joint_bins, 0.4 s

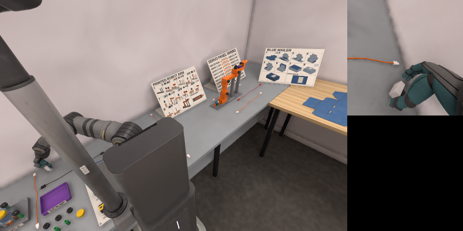R joints -37 73 10 53 -20 18 11, 527 430 35, 0 -1 -100, 74 67 -1, 54, tips 13 6 105, 20 72 106, 5 73 105. Torso joints 585. Base. Camera -440 86 785, 66 -42 -62, -60 -79 -11

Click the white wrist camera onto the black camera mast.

126 133 126 125 128 125 130 169 128 128 128 128 128 128 128 128 128 128 128 128 128
